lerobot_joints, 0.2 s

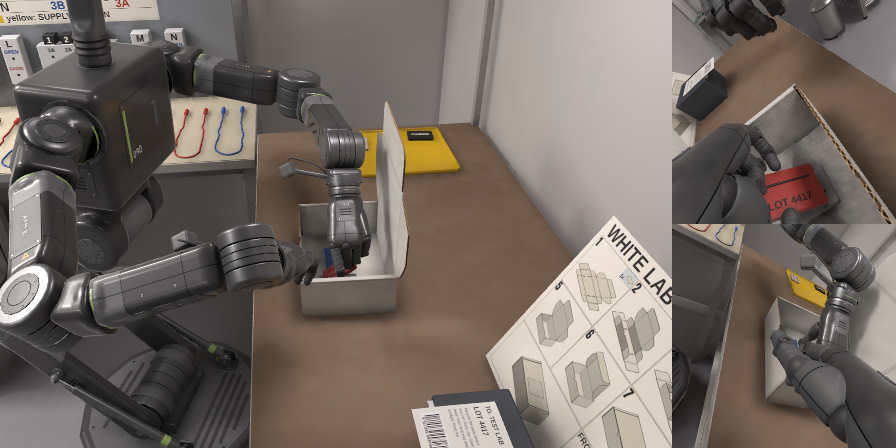R joints 62 60 -38 81 115 -98 -60, 447 -339 120, -10 15 -98, 11 98 14, 0, tips 65 95 80, 23 80 105, 5 84 111, -13 78 106, -32 69 91. L joints 86 2 -85 66 89 -55 -13, 515 -160 40, 0 -1 -100, -26 97 -1, 25, tips 17 -19 107, 17 -74 108, 7 -45 63, -10 -42 57, -22 -41 51. Torso joints 275. Base. Camera 684 -1005 720, -17 81 -56, 98 19 -1
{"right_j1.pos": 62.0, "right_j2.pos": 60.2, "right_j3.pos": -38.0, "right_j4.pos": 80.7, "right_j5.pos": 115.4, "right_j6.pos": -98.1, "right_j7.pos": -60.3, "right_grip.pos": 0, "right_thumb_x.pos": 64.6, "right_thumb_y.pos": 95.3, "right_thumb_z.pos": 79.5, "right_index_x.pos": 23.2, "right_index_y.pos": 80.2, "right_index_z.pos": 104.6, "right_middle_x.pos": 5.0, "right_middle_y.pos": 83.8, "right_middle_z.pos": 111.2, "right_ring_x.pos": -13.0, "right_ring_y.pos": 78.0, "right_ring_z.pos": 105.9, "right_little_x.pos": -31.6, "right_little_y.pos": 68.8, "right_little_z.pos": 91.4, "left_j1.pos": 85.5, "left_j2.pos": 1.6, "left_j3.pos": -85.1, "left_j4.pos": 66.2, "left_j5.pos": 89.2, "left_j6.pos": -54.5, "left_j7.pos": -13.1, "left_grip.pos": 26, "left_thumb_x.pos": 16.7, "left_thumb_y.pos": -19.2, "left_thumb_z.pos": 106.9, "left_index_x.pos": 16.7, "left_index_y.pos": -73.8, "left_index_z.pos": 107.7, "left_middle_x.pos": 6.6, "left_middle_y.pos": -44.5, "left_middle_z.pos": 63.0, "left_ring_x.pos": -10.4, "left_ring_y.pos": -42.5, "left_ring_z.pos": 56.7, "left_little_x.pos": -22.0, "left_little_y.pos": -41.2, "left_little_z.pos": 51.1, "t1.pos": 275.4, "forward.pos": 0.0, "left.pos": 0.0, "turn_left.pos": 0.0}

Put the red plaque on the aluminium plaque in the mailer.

{"right_j1.pos": 61.9, "right_j2.pos": 60.2, "right_j3.pos": -38.0, "right_j4.pos": 80.6, "right_j5.pos": 115.4, "right_j6.pos": -98.2, "right_j7.pos": -60.4, "right_grip.pos": 0, "right_thumb_x.pos": 64.5, "right_thumb_y.pos": 95.1, "right_thumb_z.pos": 79.9, "right_index_x.pos": 23.0, "right_index_y.pos": 80.9, "right_index_z.pos": 104.5, "right_middle_x.pos": 5.0, "right_middle_y.pos": 83.8, "right_middle_z.pos": 110.6, "right_ring_x.pos": -13.7, "right_ring_y.pos": 78.8, "right_ring_z.pos": 105.9, "right_little_x.pos": -31.4, "right_little_y.pos": 69.3, "right_little_z.pos": 91.2, "left_j1.pos": 83.3, "left_j2.pos": 1.5, "left_j3.pos": -86.2, "left_j4.pos": 65.4, "left_j5.pos": 88.2, "left_j6.pos": -52.3, "left_j7.pos": -14.2, "left_grip.pos": 10, "left_thumb_x.pos": 16.7, "left_thumb_y.pos": -26.2, "left_thumb_z.pos": 104.9, "left_index_x.pos": 17.5, "left_index_y.pos": -67.0, "left_index_z.pos": 105.6, "left_middle_x.pos": 6.6, "left_middle_y.pos": -44.2, "left_middle_z.pos": 63.3, "left_ring_x.pos": -10.1, "left_ring_y.pos": -42.4, "left_ring_z.pos": 57.1, "left_little_x.pos": -21.7, "left_little_y.pos": -41.2, "left_little_z.pos": 51.0, "t1.pos": 275.7, "forward.pos": 0.1, "left.pos": 0.1, "turn_left.pos": 0.0}
